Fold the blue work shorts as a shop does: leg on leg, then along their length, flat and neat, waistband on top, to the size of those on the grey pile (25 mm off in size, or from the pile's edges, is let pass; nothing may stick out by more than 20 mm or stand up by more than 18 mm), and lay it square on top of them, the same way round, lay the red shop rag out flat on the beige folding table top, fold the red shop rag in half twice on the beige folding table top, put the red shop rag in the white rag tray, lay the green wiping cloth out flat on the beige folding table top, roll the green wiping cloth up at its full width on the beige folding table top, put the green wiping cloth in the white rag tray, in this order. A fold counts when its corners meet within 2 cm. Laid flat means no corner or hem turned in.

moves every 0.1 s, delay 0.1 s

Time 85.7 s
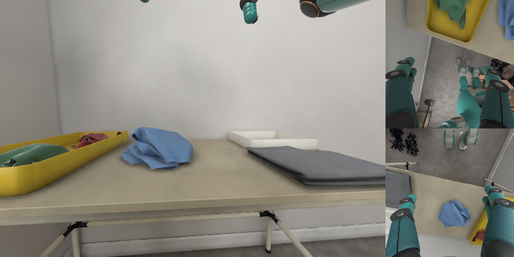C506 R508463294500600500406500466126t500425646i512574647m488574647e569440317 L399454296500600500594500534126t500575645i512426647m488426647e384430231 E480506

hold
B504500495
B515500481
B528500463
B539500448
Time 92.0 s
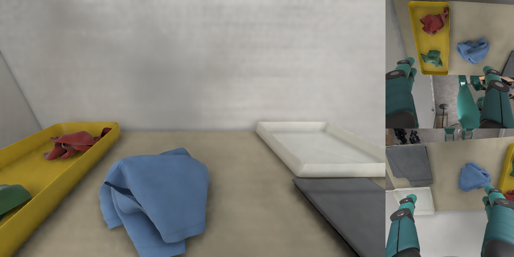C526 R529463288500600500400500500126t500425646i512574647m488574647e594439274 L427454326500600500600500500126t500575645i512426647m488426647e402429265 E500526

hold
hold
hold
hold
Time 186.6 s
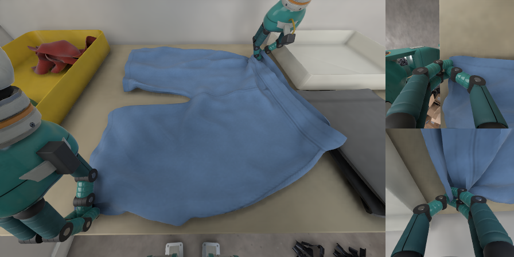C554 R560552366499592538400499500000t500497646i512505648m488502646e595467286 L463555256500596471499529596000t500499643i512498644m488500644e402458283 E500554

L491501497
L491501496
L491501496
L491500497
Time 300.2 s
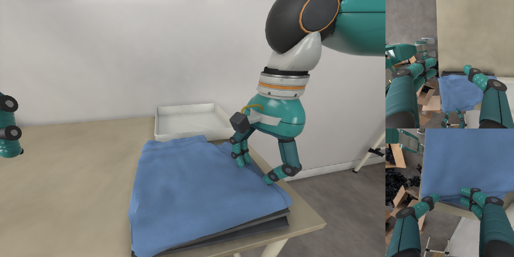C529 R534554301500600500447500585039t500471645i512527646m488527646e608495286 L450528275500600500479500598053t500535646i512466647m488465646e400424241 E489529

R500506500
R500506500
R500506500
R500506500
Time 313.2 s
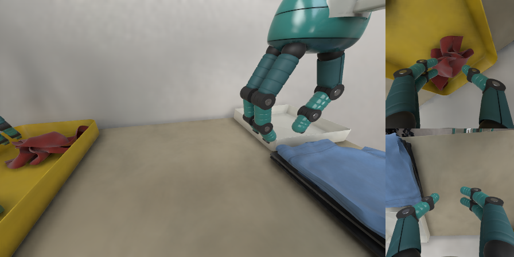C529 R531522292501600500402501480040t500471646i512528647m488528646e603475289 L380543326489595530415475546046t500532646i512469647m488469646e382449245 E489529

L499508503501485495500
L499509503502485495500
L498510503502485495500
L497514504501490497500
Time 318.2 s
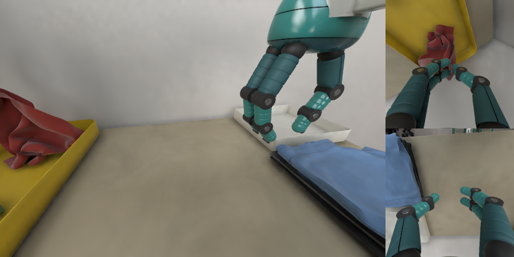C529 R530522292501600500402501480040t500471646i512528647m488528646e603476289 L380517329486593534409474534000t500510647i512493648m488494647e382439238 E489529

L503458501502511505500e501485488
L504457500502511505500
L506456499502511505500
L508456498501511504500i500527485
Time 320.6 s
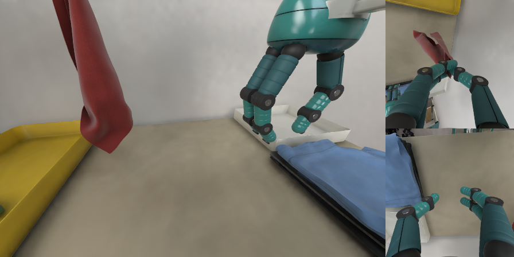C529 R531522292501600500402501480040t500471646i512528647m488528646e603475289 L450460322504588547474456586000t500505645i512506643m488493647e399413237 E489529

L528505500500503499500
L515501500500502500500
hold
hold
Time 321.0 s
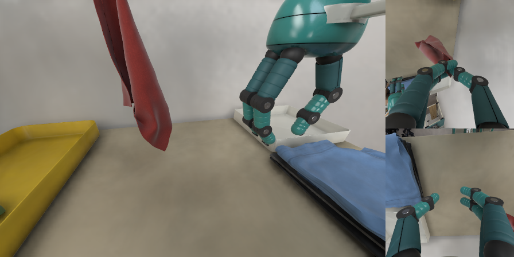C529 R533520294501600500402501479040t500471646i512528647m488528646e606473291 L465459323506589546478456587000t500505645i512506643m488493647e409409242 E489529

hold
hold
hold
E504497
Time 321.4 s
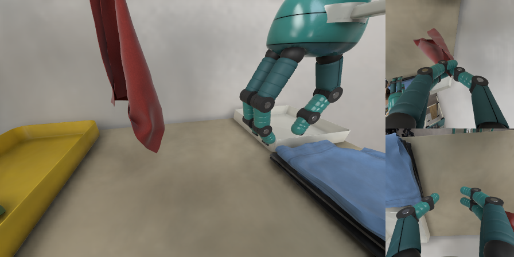C529 R533520294501600500402501479040t500471646i512528647m488528646e606473291 L465459323507588546478456587000t500505645i512506643m488493647e409409242 E489529

E522485
E547469
E565457
E562459
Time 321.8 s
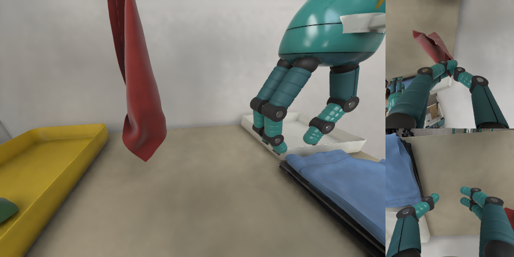C527 R536524288501600500401501484040t500471646i512528647m488528646e609477281 L469462321509588546482456588000t500505645i512506643m488493647e409413243 E493525

E541473
hold
hold
hold
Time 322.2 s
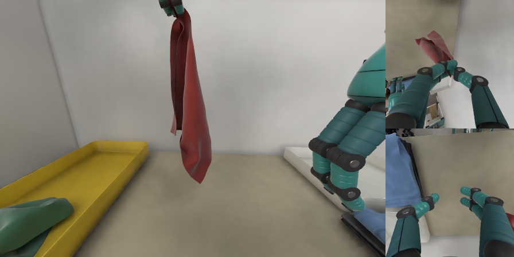C518 R547528281501600500400501507040t500471646i512528647m488528646e616481258 L490467329519588542503456590000t500505645i512506643m488493647e413418267 E505517

hold
hold
hold
hold
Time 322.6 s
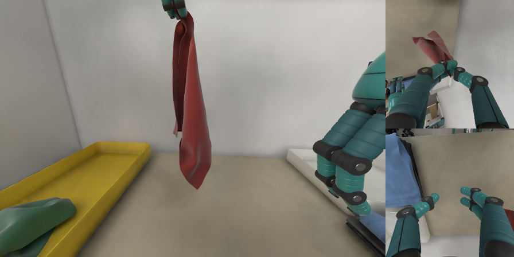C517 R549530282501600500400501509040t500471646i512528647m488528646e618483257 L493469329520588542504456590000t500505645i512506643m488493647e415419269 E506517

hold
hold
hold
hold
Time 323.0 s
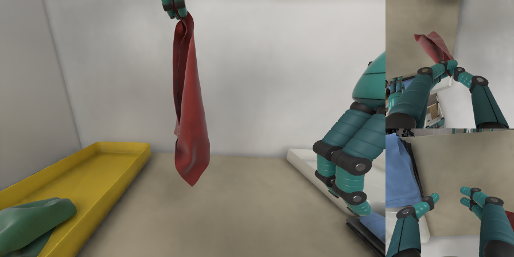C517 R549530282501600500400501509040t500471646i512528647m488528646e618483257 L493469329520588542504456590000t500505645i512506643m488493647e415419269 E506517

hold
hold
hold
hold
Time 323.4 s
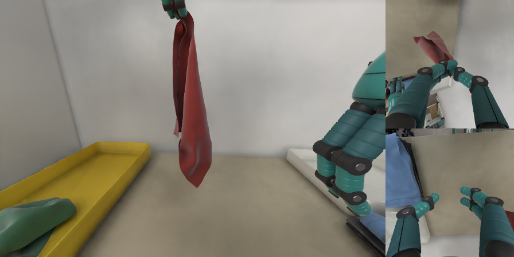C517 R549530282501600500400501509040t500471646i512528647m488528646e618483257 L493469329520588542504456590000t500505645i512506643m488493647e415419269 E506517

hold
hold
hold
hold
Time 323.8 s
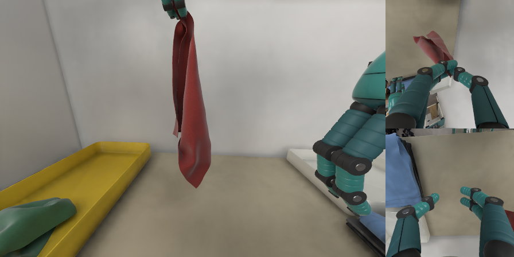C517 R549530282501600500400501509040t500471646i512528647m488528646e618483257 L493469329520588542504456590000t500505645i512506643m488493647e415419269 E506517

hold
hold
hold
hold
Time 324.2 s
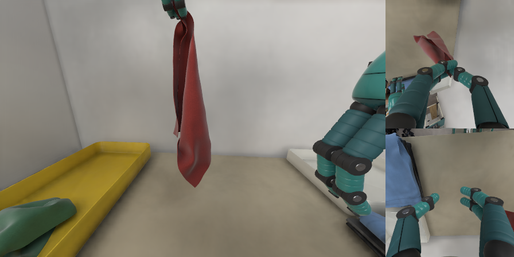C517 R549530282501600500400501509040t500471646i512528647m488528646e618483257 L493469329520588542504456590000t500505645i512506643m488493647e415419269 E506517

hold
hold
hold
hold
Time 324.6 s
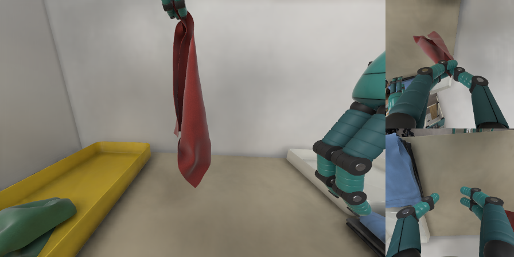C517 R549530282501600500400501509040t500471646i512528647m488528646e618483257 L493469329520588542504456590000t500505645i512506643m488493647e415419269 E506517

hold
hold
hold
hold
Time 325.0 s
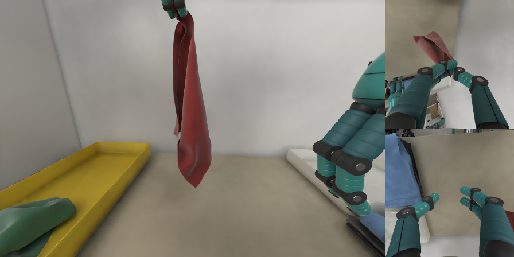C517 R549530282501600500400501509040t500471646i512528647m488528646e618483257 L493469329520588542504456590000t500505645i512506643m488493647e415419269 E506517

hold
hold
hold
hold
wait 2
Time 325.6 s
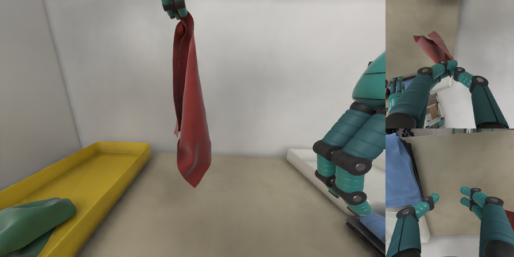C517 R549530282501600500400501509040t500471646i512528647m488528646e618483257 L493469329520588542504456590000t500505645i512506643m488493647e415419269 E506517

hold
hold
hold
hold
hold
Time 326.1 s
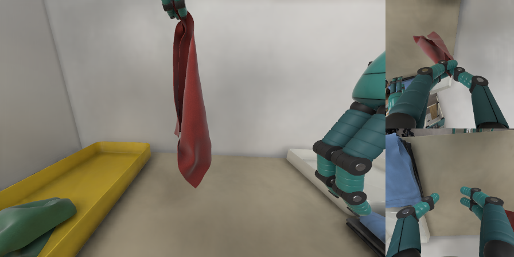C517 R549530282501600500400501509040t500471646i512528647m488528646e618483257 L493469329520588542504456590000t500505645i512506643m488493647e415419269 E506517

hold
hold
hold
hold
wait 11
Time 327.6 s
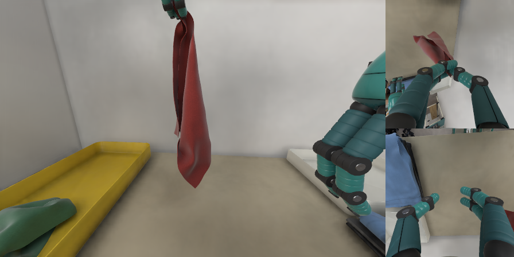C517 R549530282501600500400501509040t500471646i512528647m488528646e618483257 L493469329520588542504456590000t500505645i512506643m488493647e415419269 E506517

hold
hold
hold
hold
hold
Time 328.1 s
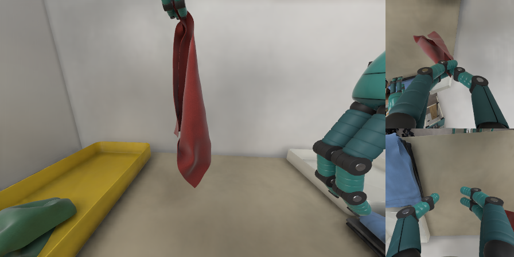C517 R549530282501600500400501509040t500471646i512528647m488528646e618483257 L493469329520588542504456590000t500505645i512506643m488493647e415419269 E506517

hold
hold
hold
hold
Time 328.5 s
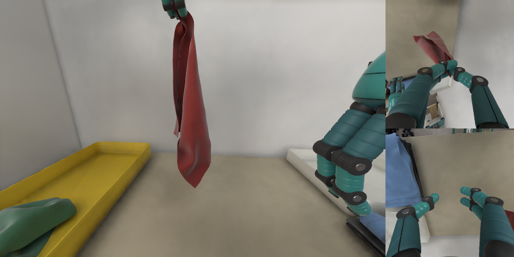C517 R549530282501600500400501509040t500471646i512528647m488528646e618483257 L493469329520588542504456590000t500505645i512506643m488493647e415419269 E506517

hold
hold
hold
hold
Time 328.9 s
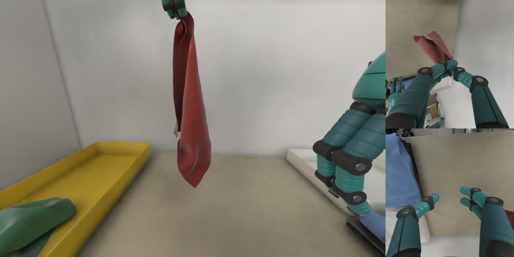C517 R549530282501600500400501509040t500471646i512528647m488528646e618483257 L493469329520588542504456590000t500505645i512506643m488493647e415419269 E506517

hold
hold
hold
hold
hold
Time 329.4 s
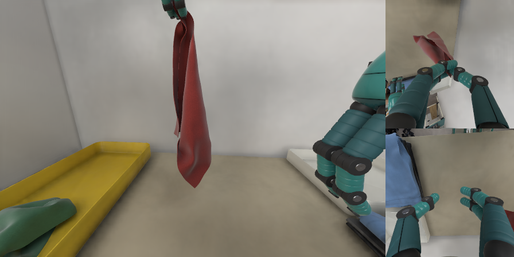C517 R549530282501600500400501509040t500471646i512528647m488528646e618483257 L493469329520588542504456590000t500505645i512506643m488493647e415419269 E506517

hold
hold
hold
hold
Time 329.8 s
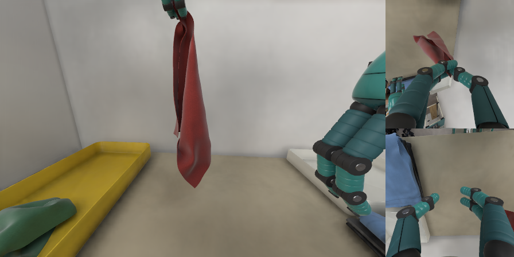C517 R549530282501600500400501509040t500471646i512528647m488528646e618483257 L493469329520588542504456590000t500505645i512506643m488493647e415419269 E506517

hold
hold
hold
hold
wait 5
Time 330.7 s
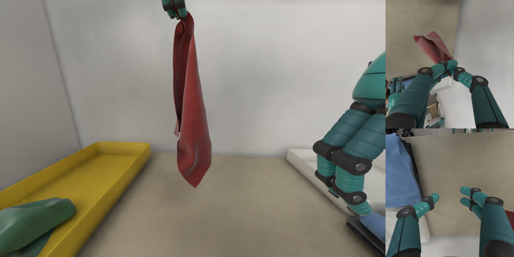C517 R549530282501600500400501509040t500471646i512528647m488528646e618483257 L493469329520588542504456590000t500505645i512506643m488493647e415419269 E506517

hold
hold
hold
hold
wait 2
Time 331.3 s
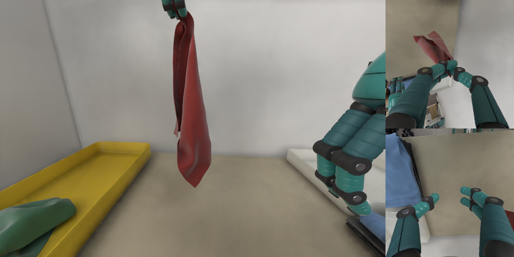C517 R549530282501600500400501509040t500471646i512528647m488528646e618483257 L493469329520588542504456590000t500505645i512506643m488493647e415419269 E506517

hold
hold
hold
hold
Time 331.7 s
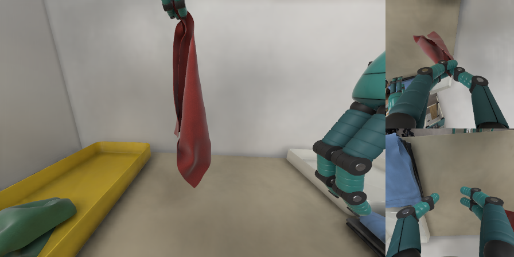C517 R549530282501600500400501509040t500471646i512528647m488528646e618483257 L493469329520588542504456590000t500505645i512506643m488493647e415419269 E506517

hold
hold
hold
hold
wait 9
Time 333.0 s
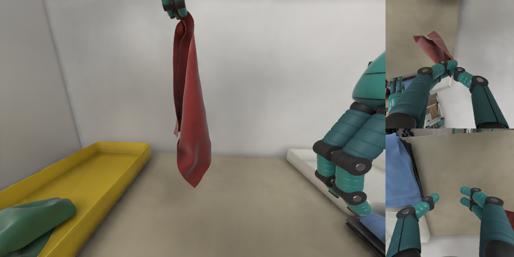C517 R549530282501600500400501509040t500471646i512528647m488528646e618483257 L493469329520588542504456590000t500505645i512506643m488493647e415419269 E506517

hold
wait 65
R499499501502499501500t500503500i500496500m500496501 L500500500500498499500
R497498503504497502500t500507498i500495499m500497500 L500500500499495498500
R495498505507495503500t500503499i500497499 L501500500499493497500e502496497
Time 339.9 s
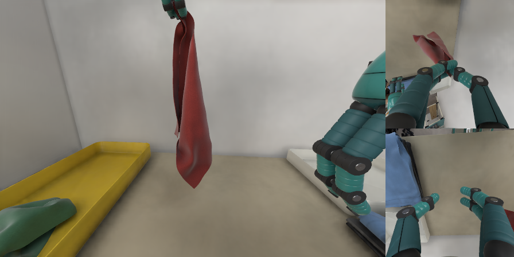C517 R549530282500600501400500508039t500471646i512528647m488528646e618483257 L493469329520588542503456590000t500505645i512506643m488493647e415419269 E506517

R493498506508494503500t500507498i500495499m500496499 L501500501499491496500
R492498506509493504500t500499500i500501500m500499500 L500499501498489495500
R491498507510493504500i500501501 L500500501498488495500
R491497507511493504500t500497501 L500500501498488495500
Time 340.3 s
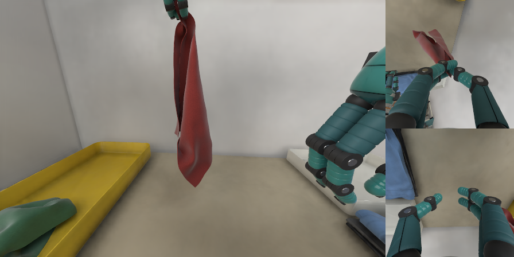C517 R546529285495599512400495499029t500477644i512523646m488524646e619483256 L493469330519588543488459590000t500505645i512506643m488493647e416418268 E506517

R490497507511492505500i500501500 L500500501498489495500
R491497507510492505500 L501500500498488495500
R492497507510493504500 L501500500498488494500e503495497
R492497507511493504500 L501500501498489494500
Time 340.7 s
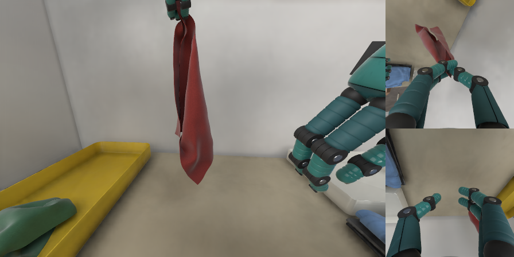C517 R542528288486595527402489486033t500475645i512525647m488524646e621485254 L493469330518588544469463587000t500505645i512506643m488493647e417417268 E506517

R491498507511493505500 L500501501498488495500
R491495508511492505500 L500497500499488495500
R492497508510492504500 L500500500498488495500
R492498508510493504500 L500501501498489495500
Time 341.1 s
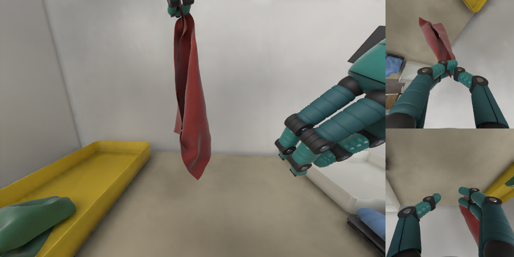C517 R536523291476588540405486473033t500474645i512525646m488524646e622485251 L492466330518588545450469581000t500504645i512506643m488493647e416413266 E506517

R491498508510493505500 L501500501498489495500
R490499508511493505500 L501500501498488495500
R490498508511493504500 L501500501498488495500e505495497
R491497507510492504500 L501500501498488495500
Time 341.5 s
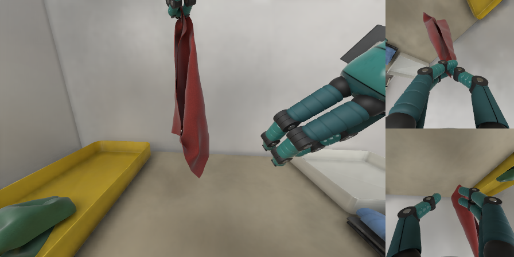C517 R532523295465579550409485461033t500474645i512525646m488524646e623488247 L492466330517588545434476571000t500504645i512506643m488493647e418413266 E506517

R492497508510492505500 L501500500498488495500
R492499508510493505500 L500502500498489495500
R492498508511493504500 L500500501499489495500
R491497508511493504500 L500499501498488495500
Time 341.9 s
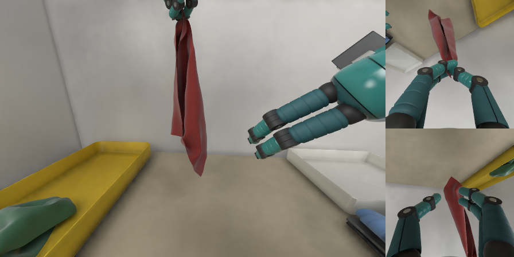C517 R528522299454568557416486448033t500474645i512525646m488524646e625492244 L492467330515588545421483559000t500504645i512506643m488493647e419412265 E506517

R492497508511493505500 L501500500498488495500
R491498508511492505500 L501500501498488495500
R491498508510492504500 L501500501498489495500e504496497
R491498508510493504500 L500500501498489494500
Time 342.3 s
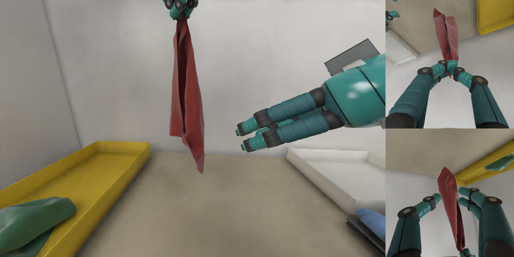C517 R523520302443555561423491437033t500474645i512525646m488524646e626496240 L492467331514588545410491544000t500504645i512507643m488493647e421411265 E506517

R491498508510493505500 L500499500499488494500
R492499507510493505500 L500502501498489495500
R494498507509494504500 L501500501498490496500
R494499506507495503500 L501500501499492497500
